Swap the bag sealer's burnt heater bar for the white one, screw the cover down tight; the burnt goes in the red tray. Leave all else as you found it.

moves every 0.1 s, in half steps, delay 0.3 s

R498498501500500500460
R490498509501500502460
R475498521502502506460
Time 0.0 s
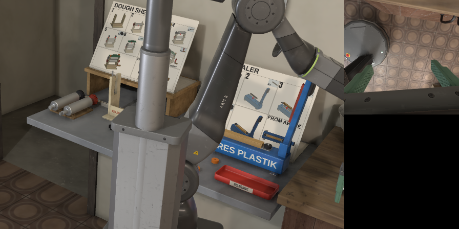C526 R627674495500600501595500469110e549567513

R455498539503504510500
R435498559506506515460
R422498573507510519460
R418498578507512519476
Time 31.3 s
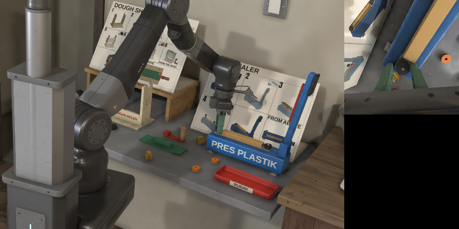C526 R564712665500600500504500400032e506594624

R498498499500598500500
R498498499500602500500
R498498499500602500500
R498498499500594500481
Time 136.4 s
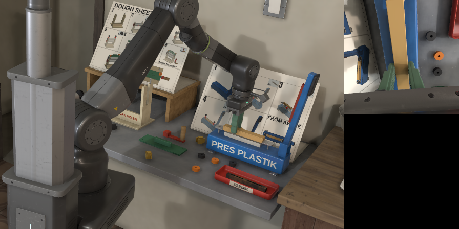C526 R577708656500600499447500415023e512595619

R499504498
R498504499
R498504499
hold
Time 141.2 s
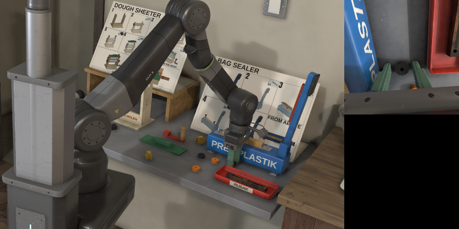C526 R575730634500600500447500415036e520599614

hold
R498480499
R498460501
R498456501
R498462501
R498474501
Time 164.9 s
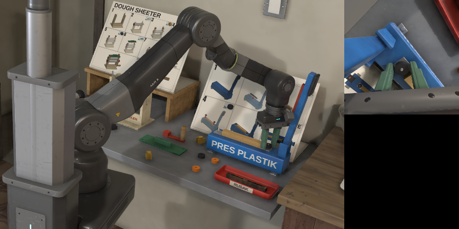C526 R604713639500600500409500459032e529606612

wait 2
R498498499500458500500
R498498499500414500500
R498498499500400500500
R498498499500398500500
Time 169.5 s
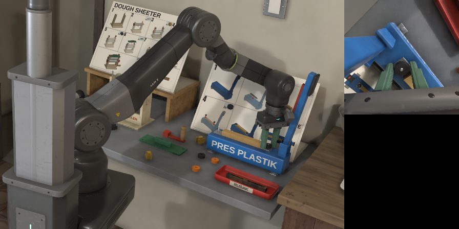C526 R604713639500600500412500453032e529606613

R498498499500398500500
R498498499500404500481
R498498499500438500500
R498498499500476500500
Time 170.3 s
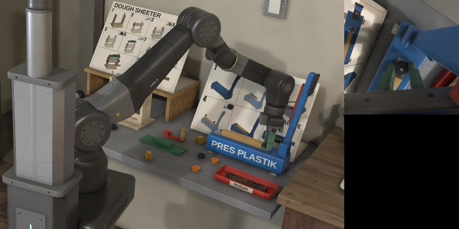C526 R604713639500600500504500400024e529606613

R498498499500598500500
R497498497500600500500
R497498497500602500500
R499498496500596500515
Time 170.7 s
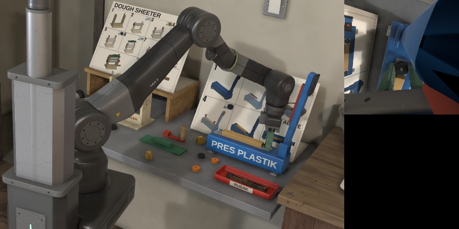C526 R604713639500600500472500404024e529606613

R499498496500562500508
R499496496500524500500
R497496497500506500500
R497496497500494500500
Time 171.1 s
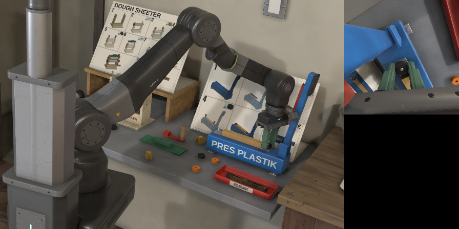C526 R604713639500600500414500449024e529606613

R498498499500456500500
R498498501500418500500
R498498501500402500500
R498498499500398500500
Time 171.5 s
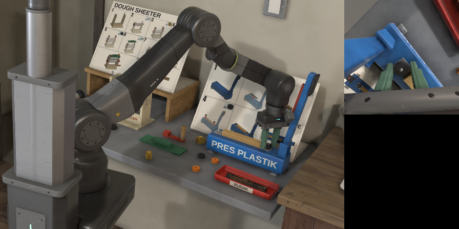C526 R604713639500600500412500453032e529606612

R498498499500398500500
R499498498500406500481
R500498500500440500500
R498498501500474500500
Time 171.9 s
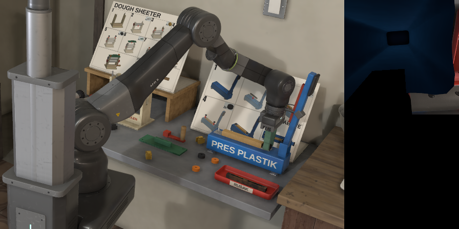C526 R604713639500600500467500406032e529606612

hold
R497498497502506499500
R497498497500544500500
R495498497500582500500
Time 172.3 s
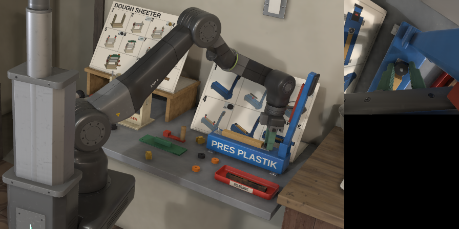C526 R605713639500600500504500400025e529606613

R496498499500600500500
R496498499500602500500
R498498499500602500500
R498498499500594500514
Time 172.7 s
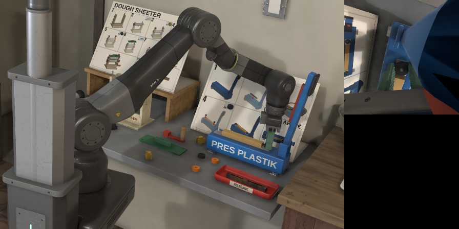C526 R604713639500600500464500407024e529606613

R498498499500562500508
R498498501500526500500
hold
hold
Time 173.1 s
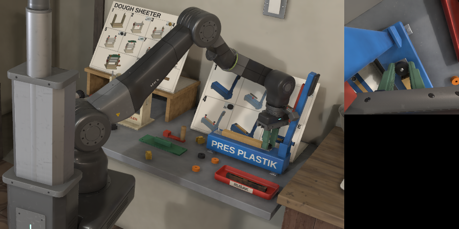C526 R604713639500600500414500448024e529606612

hold
hold
hold
R498498499500458500500
R496498499500414500500
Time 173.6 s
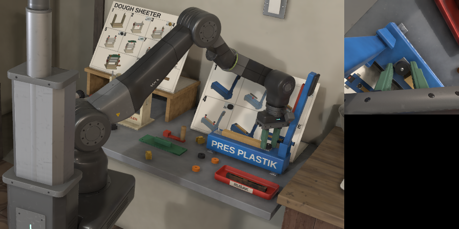C526 R604713639500600500409500459032e529606613

R498496499500400500500
R498496499500400500500
R498498499502398499500
R498498499502404499481
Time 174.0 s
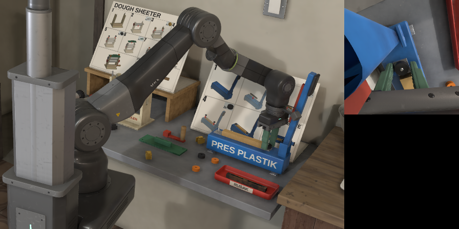C526 R604713639500600500433500425032e529606613

R499498498500438500500
R498498499500476500500
R498498499500494500500
R498498499499506498500
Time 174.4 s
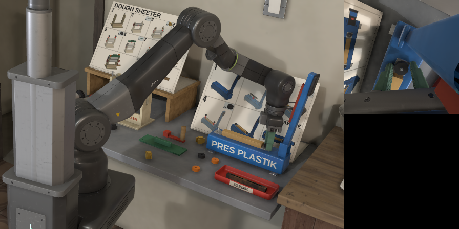C526 R604713639500600501498501400032e529606612

R498498499500544500500
R498498499500582500500
R497498497500598500500
R497498497500600500500
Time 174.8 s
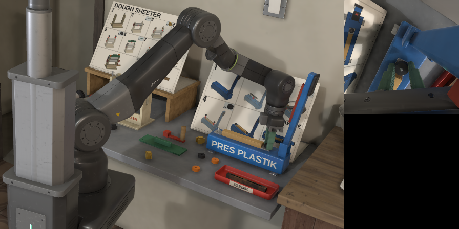C526 R604713639501600500498500400024e529606613

R498498499500602500500
R498498499500596500515
R498498499500560500508
R498498499500524500500
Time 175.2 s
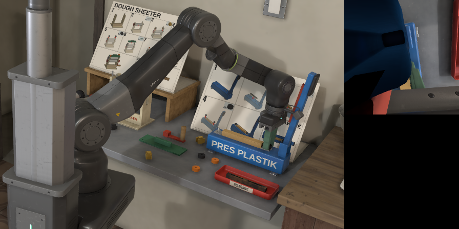C526 R604713639500600500424500435024e529606612

hold
R498498499500494500500
R498498499500458500500
R498498499500420500500
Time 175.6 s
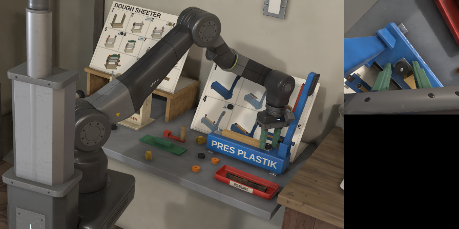C526 R604713639500600500409500459039e529606612

R498498501500402500500
R498498501500398500500
R498498499500398500500
R498496499500404500481
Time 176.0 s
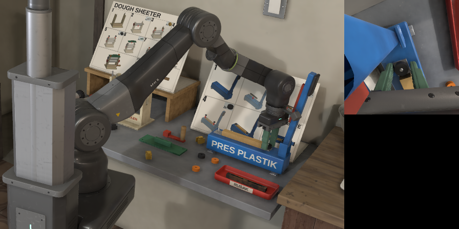C526 R604713639500600500433500426032e529606612

R498496499500438500500
R498498499500476500500
R498498499500494500500
R497498497500506500500
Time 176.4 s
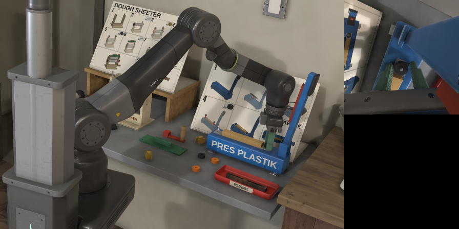C526 R604713639500600500499500400032e529606613

R499500498500544500500
R499500498500582500500
R499500498499598498500
R499500498499602498500
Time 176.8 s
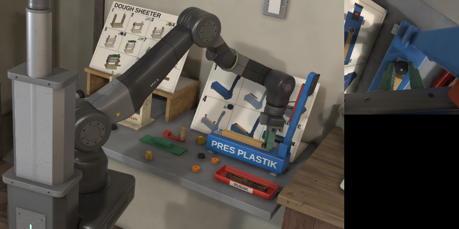C526 R604713639500600500498500400024e529606613

R499500498500604500500
R499500498500596500514
R498500499500562500508
R498498499500526500500
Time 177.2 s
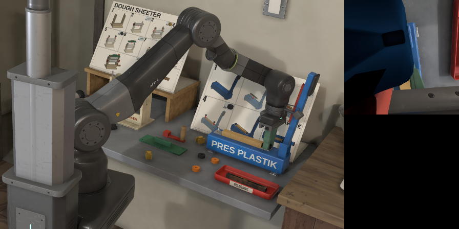C526 R604713639500600500425500434024e529606613

hold
R498498499499494498500
R498498499499458498500
R498498499500420500500
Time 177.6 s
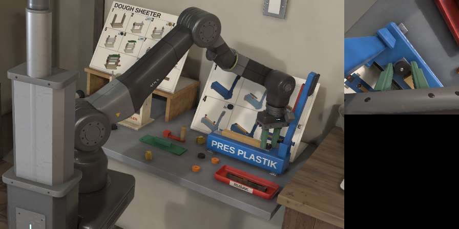C526 R604713639500600500409500459032e529606612

R498498499500402500500
R498498499500398500500
R498498499500398500500
R498498499500406500481
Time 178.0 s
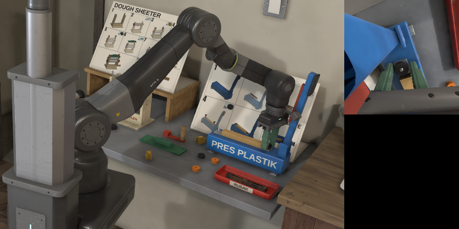C526 R604713639500600500433500426032e529606612

R498498499500438500500
R498496501500474500500
hold
R498498499500506500500
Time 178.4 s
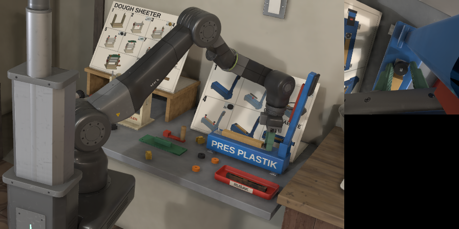C526 R604713639500600500498500400032e529606612

R497498497500544500500
R497498497500582500500
R497498497500598500500
R497498497500602500500
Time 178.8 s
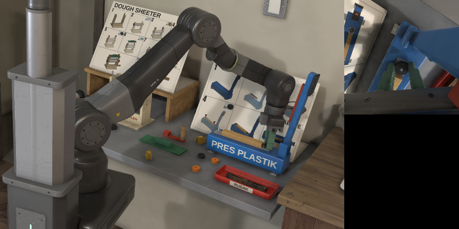C526 R604713639500600500498500400025e529606613

R497498497500604500500
R497498497500596500514
R497498497500562500508
R497498497500526500500
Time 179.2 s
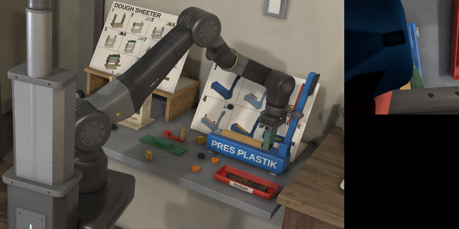C526 R604713639500600500431500427025e529606612

R497498497500508500500
R498498501500496500500
R498498501500458500500
R498500501500418500500
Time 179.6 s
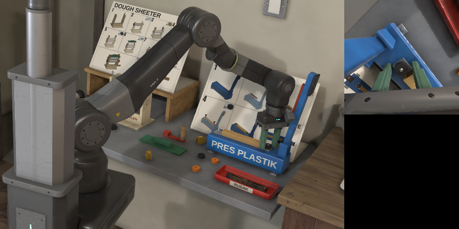C526 R604713639500600500409500459033e529606612

R498498499500402500500
R498498499500400500500
R498498499499398498500
R498498499500404500480
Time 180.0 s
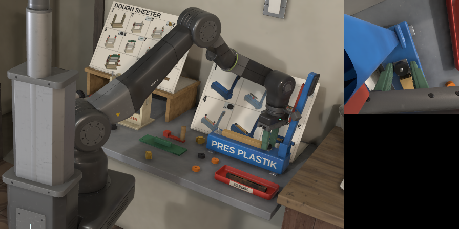C526 R604713639500600500433500426033e529606612

R498498499500438500500
R498498499500476500500
R498498499500494500500
R497498497500506500500
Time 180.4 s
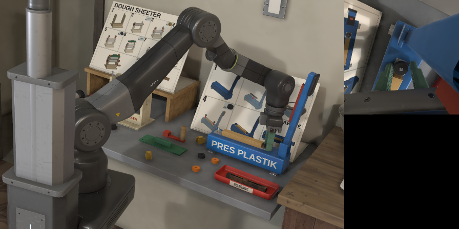C526 R604713639500600500498500400033e529606613

R497498497500544500500
R498498499500582500500
R498498499500600500500
R498496499500602500500
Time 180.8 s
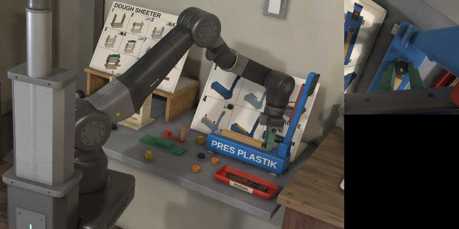C526 R604713639500600500491500400023e529606613

R498496499500602500500
R498496499500594500514
R498496499500562500509
R498498499500526500500
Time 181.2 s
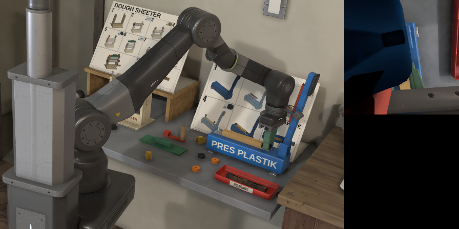C526 R604713639500600500424500435023e529606613

hold
hold
hold
R498498499
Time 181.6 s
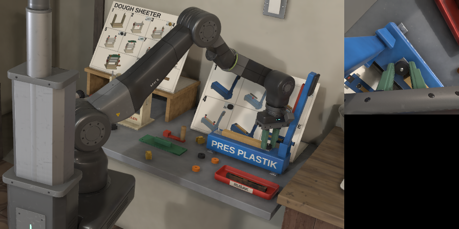C526 R604713639500600500409500459032e529606613

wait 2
R498498499500458500500
R499498498500414500500
R499498498500400500500
R498498499500400500500
R496496499500398500500
